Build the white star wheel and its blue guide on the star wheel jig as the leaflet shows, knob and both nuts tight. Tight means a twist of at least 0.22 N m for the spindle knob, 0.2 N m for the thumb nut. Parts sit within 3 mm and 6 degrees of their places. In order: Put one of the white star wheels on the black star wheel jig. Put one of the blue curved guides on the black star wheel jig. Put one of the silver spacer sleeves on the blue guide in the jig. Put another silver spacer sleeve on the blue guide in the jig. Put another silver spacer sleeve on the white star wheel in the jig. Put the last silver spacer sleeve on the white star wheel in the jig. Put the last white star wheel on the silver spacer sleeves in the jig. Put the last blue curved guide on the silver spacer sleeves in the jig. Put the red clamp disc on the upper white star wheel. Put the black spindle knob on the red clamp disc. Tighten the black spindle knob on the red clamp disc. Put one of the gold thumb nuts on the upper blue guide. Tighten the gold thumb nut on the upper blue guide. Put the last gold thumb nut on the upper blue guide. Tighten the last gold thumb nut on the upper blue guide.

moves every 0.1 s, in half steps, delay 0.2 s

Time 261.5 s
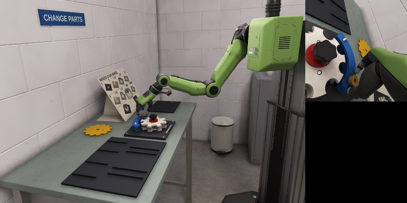C517 R482616563482594531413500450024t515520625i515574625m506544574r490540566e580587574

hold
Rt500503500
Rt500506500i500497501
R501500498
R498500499493508496500t500506499i500496500
R497500501486520492500t500505500i500494500
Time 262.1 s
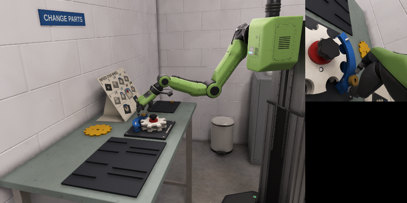C517 R482616563480592532415500447020t515523625i515573626m506544574r490540566e581588574

R496498502481526489500t500504500i500494500
R496498502480528491500t500499500i500495500
R496498502479530492500i500494500
R498498503481530493500i500494500
R498498503481528493500i500494500
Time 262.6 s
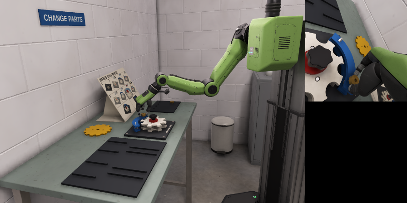C517 R482616563493598520406500467014t515526625i516565626m506544574r490540566e577585575

R500498504481528496500t501512497i501489496m500500499r500500499
R500500504481528496500t503526492i504477490m500500497r500500497
R501500505480528498500t505538484i507466482
R501498505482530499500t506538484i507466482m500500497r500500497
R500498507481530501500i507466482m500500497r500500497
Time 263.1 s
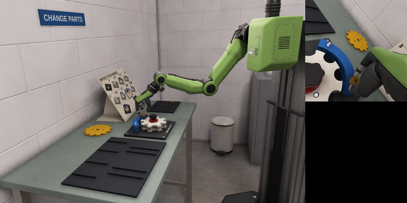C517 R482616562500600506401501489011t514527624i516561625m506544572r490540564e576585576

R499498509481528501500t503534485i507465481m500500497r500500497
R501498510480528502500m500500497r500500497
R501498510480530502500m500500497r500501497
R502498513479530504500
R502500513480530507500i506466482m500500497r500501498
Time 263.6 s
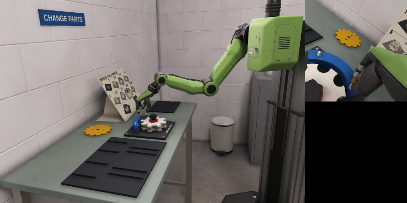C517 R482616562498599488401500515007t514530624i516560625m507544568r490540560e577585577

R504500514479528509500t508535484i506467482m500500497r500501498
R505500515477530508500
R505500515476530509500m500501498r499501499
R505500512483520509500
R505500512493510505500
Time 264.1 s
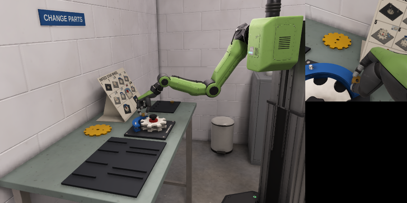C517 R482616562487594470409501540007t512530623i517560625m507544564r490542556e581588579

hold
Rt510534484
R501500503500500500500
hold
hold
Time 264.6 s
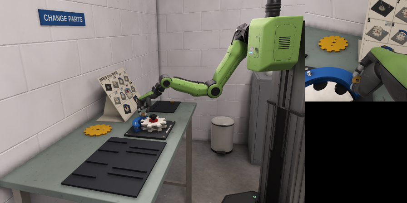C517 R482616562482592465411501546007t513531623i517560625m507545563r489543556e584589580

hold
hold
R501500503500500500500t510534485
hold
hold
R501500503
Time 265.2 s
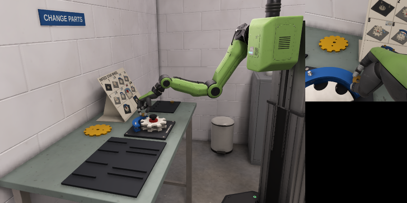C517 R482616562482592464411501546006t513531623i517560625m507545563r489543556e584589580

R503500502t501528486
R511500502t497515492i506471484
hold
Rt497516492
Rt497517491i507469482
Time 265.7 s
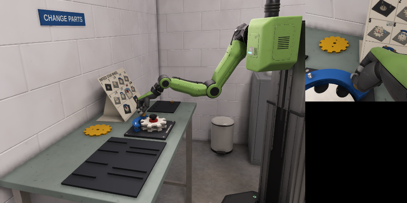C517 R481616561482591464411501546000t523550618i517554623m507545563r489543556e583589579

Ri507468482
Rt497515492i506470484
Rt495501499i503486493m500500502r501499503
Rt493480505i500509500m500499507r501499506
Rt492470506i498520501m500499510r501498509
Rt492467506i497522501m500499508
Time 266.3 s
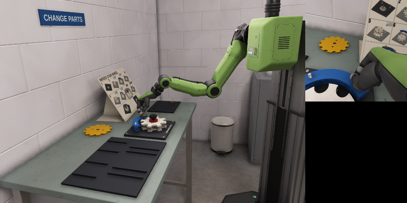C517 R481616561482591464411501546000t523549619i517554624m507545564r490542558e583589580

Rt491470503m500499504r500499504
Rt497490500i499504500m499500502
Rt500501500i500499500
R500498500503496499500t501505500
R501496505511490497500t501504500
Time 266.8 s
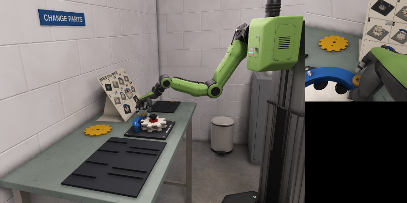C517 R482616562482592464411501546031t513514624i515576625m506543574r490540566e584589580

R502496508517484494500t501502500
R500498504520480493500
R498500499521476491500
R496498495521474491500
R497496494522472494500
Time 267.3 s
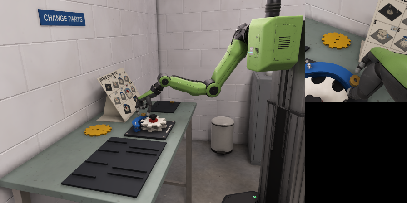C517 R482616563490596474406500535025t515519624i515575625m506543574r490540566e582588580

R499498495521472496500
R500498496521470496500
R500500496520470498500
R500500496522470499500
R500500496521470500500
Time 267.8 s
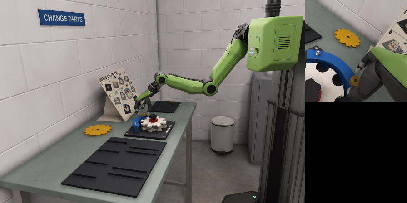C517 R482616563500600494400500507025t515519624i515575625m506543574r490540566e577585577

R500500496520470502500
R502502497520470502500
R502502497520470502500
R503502495519470504500
R503502495519470507500
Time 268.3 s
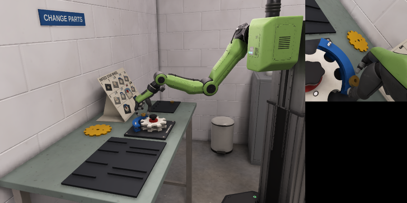C517 R482616563498599510402500482025t515519624i515575625m506543574r490540566e576585576

R502500497519472507500
R502500497519474507500
R502500497517476507500
R504500498514478508500
R504500498514482508500
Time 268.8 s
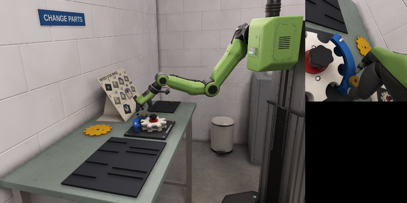C517 R482616562488596526409501458025t515519624i515575625m506543574r490540566e578586574

R504502498510486506500
R501500498505492503500
hold
hold
Rt500502500i500498500
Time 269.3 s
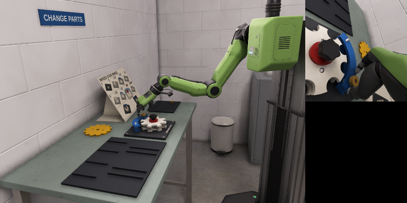C517 R483616562480593532415500447025t515519624i515575625m506543574r490540566e581588574

R499500502t500505500i500496500
Ri500496500
R496500502493510496500t500505500i500496500
R496500502486520492500t500504500i500496500
R495498504480528491500t500504500i500496500
R496498502480528491500t500501500i500495500
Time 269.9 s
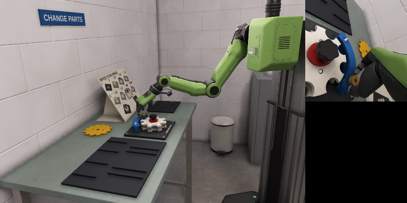C517 R482616562485594529412500453017t515525625i515570625m506543574r490540566e579587574

R496498502480528491500t500499500i499495500
R496498502481528493500i500495500
R497498505480530495500i500495500
R500500504481530496500i500495500
R500500504481528496500i500495500
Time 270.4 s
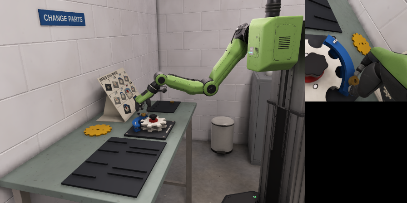C517 R482616563497599514403500477014t515524625i515563626m506544574r490540566e576585575

R500500504482528499500t501512498i501490497r500500499
R500500504482528499500t503526492i505477490m500500497r500500497
R501500505482528499500t505538484i507466481
R501500503481528501500t506538484i505466481m501500497r500500497
R502498501480530502500i502466481m501500497r500500497
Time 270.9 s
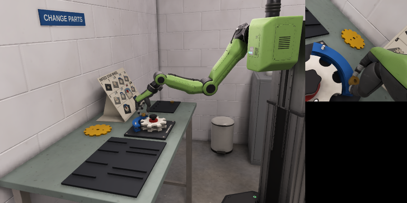C517 R482616563500600499400500500010t514527624i520560625m506544572r490540564e576585576

R501498505480530502500t510537484m500500497r500500497
R502498508479528504500t513537484m500500497r500500497
R502500508478528506500m500500497r500500497
R502500508477530508500
R504500509476530509500t516537484i506466482m500500497r500501498
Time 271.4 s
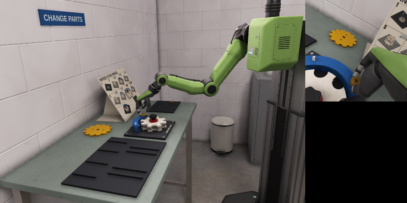C517 R482616563494598479404501528009t507528623i517560625m506544567r490540559e579587578

R504500509477528512500
R503500511483520509500
Rt507535484m500501498r499501499
hold
hold
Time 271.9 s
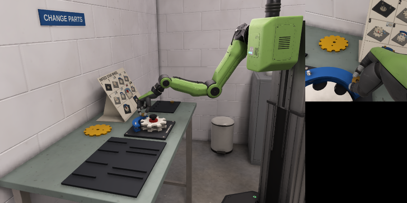C517 R482616562482592465411500546007t516529624i517559625m507544564r490541557e583589580

R502498504500500500500t502534485r500501499
R511502502t496514493i506469482
R513498501t495511495
hold
R512500500t495512494i507468481
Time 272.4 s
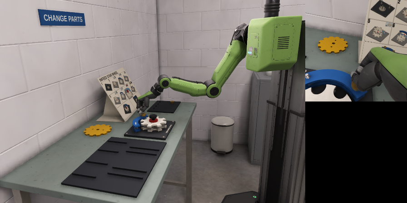C517 R480616563481592465411500546000t525553616i517553624m507545563r490543556e583589580

hold
Rt496510495i506470483r500500501
R512500500t493496502i503485493m500499503r500499504
Rt490475507i500509500m500499507r501497507
Rt489466508i498520501r500499506
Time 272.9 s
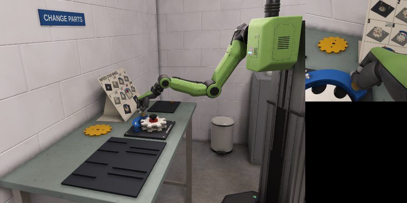C517 R480616562481592465411500546000t526554617i517553624m507545563r490543556e583589580

Rt490470506i497522501m500500504r500499506
Rt490473504i498515501m500500502r500500504
Rt494487500i499504500m500500505
Rt499498500i500499500
Rt501503500
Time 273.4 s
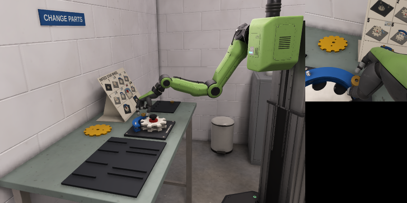C517 R482616563482592465411500546028t514517625i515576626m507544570r490540565e584589580

Rt502504500
R502498501503498499500
R500498504509490496500
R500496504516484493500
R499498502518480492500
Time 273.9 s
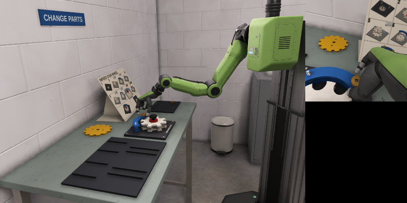C517 R482616563483593466411500545026t515519624i515575626m507544574r490540566e583589580

R499500497521476491500
R498500496523474492500
R498498496522472494500
R498498496521472496500
R499500495521470496500
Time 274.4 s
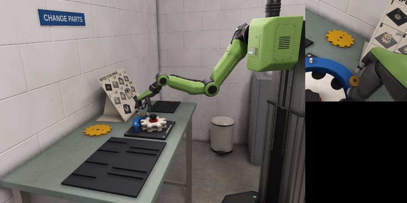C517 R482616563496598483403500523025t515519624i515575626m507544574r490540566e578586578

R500500496521470496500
R500498496520470498500
R500500496521470500500
R502502497520470502500
R503500495520470502500
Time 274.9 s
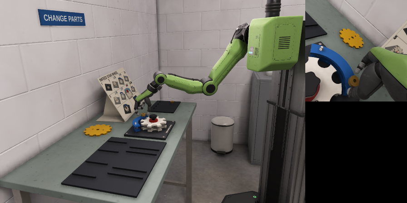C517 R482616563501600500400501499025t515519624i515575626m507544574r490540566e576584577

R503500495519470504500
R503500495519470504500
R502502497520470505500
R502500497519472507500
R504500498518474508500
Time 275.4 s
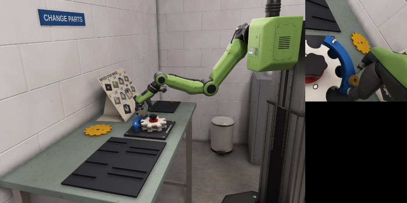C517 R482616563495598517404501472025t515519624i515575626m507544574r490540566e577585575

R504500498517476507500
R502502497514478508500
R502502497514480508500
R504500498510484506500
R501498498
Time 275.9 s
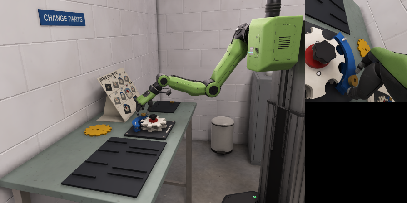C517 R482616563483594530413500451025t515519624i515575626m507544574r490540566e579587574

hold
R500500500500500500500
hold
Rt500504500i500494500
R501500498
R501500498497504498500t500504500i500494500
R498500499490516494500t500504500i500494500
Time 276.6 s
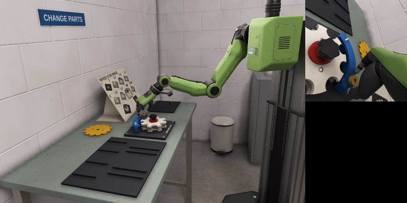C517 R482616563480592533415500447024t515519624i515573626m507544574r490540566e581588574

R496498502483524490500t500504500i500494500
R495498504480528491500t500504500i501494500
R498498503480530491500t500505500i501494500
R498498503479530492500t500501500i500498500
R498498503481528493500t501511497i502487496m500500499r500500499
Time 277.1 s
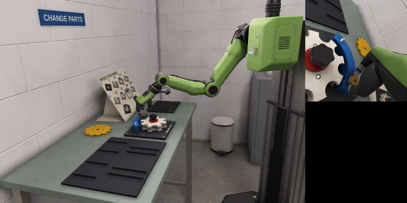C517 R482616562490597523408500462013t515526625i515564626m507544574r490540566e578586575

R498500503482528494500t503525491i505474488m500500497r500500497
R498500503481528496500t505537484i507464480
R500498504480528498500i507465481m500500497r500500497
R501498505482530499500t506537484m500500497r500500497
R500498507482530499500t508537483i507466482m500500497
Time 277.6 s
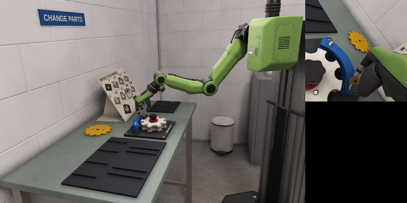C517 R482616562499600509401500485010t513528624i515561625m507544572r490540563e576585575

R500498507481528501500m500500497r500500497
R500498507480528502500
R501498510480530502500t512536484m500500497r500501497
R501498510479530504500
R503498511479530504500t515536484m500500497r500501498
